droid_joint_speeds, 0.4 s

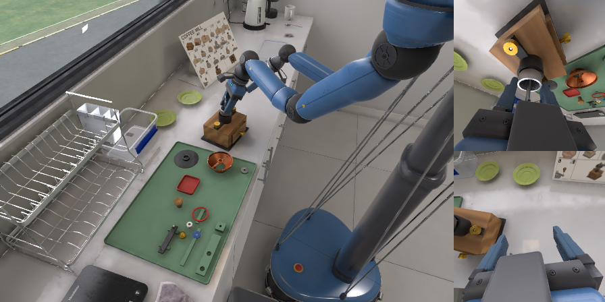R joints 6 8 95 19 -67 -29, 621 -206 1002, 61 24 -75, 36 -93 0, 94. L joints -29 32 67 -24 -93 -106, 617 21 1007, 28 30 -91, -74 68 0, 47. Torso joints 822. Base. Camera 91 845 1737, 37 -59 -71, -84 -54 1

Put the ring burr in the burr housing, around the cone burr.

[0.00, 0.00, 0.00, 0.00, 0.00, 0.00, 0.00, 0.01, 0.00, -0.02, 0.00, 0.02, 0.00, 0.60, 0.000, 0.000, 0.000, 0.000]
